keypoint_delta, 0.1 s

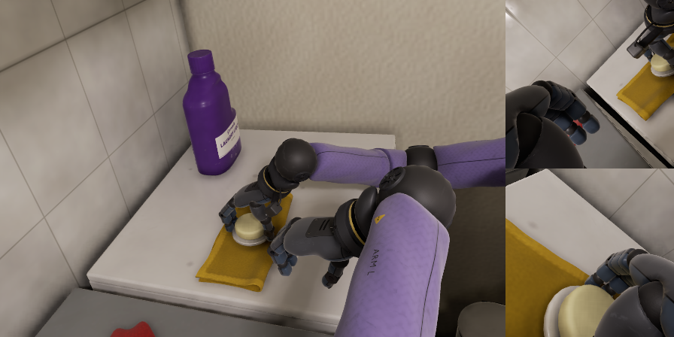R -78 559 650, -4 100 2, -87 -4 49, 72, tips 18 -4 105, 26 84 106, 7 84 106. L 19 429 404, -15 99 8, 88 17 -44, 40, tips 17 -13 105, 26 -68 106, 7 -68 106. Camera 580, -7 54 84, 99 13 0

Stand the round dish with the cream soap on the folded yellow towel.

R500498500487500506513502492t500525501i500483500m500491500 L500500500503501498495500502t500500500i500500500m500500500
